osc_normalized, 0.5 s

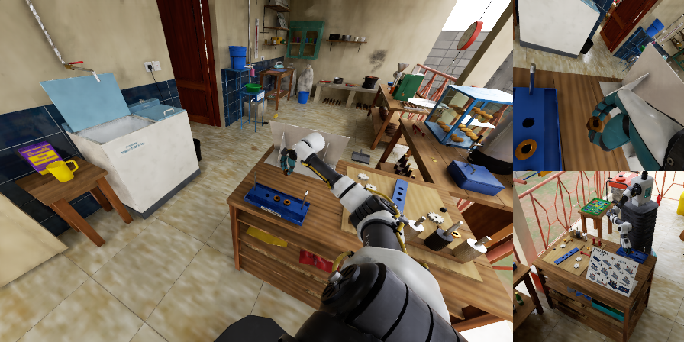R 482 -610 929, 0 0 -100, 95 -32 0, 24, tips 15 26 124, 24 65 125, 6 65 125, -10 43 56, -22 42 51. Base. Head -40 36. Camera 85 -63 1432, 59 -52 -62, -64 -76 3

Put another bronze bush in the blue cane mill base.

[-0.002, 0.292, -0.094, -0.002, 0.006, -0.077, 0.80, 0.000, 0.000, 0.000, 0.000, 0.000, 0.000, 0.000, 0.000, 0.000, 0.000, 0.000, 0.000, 0.000, 0.000, 0.000, 0.000, 0.000, 0.000, 0.000, 0.000]
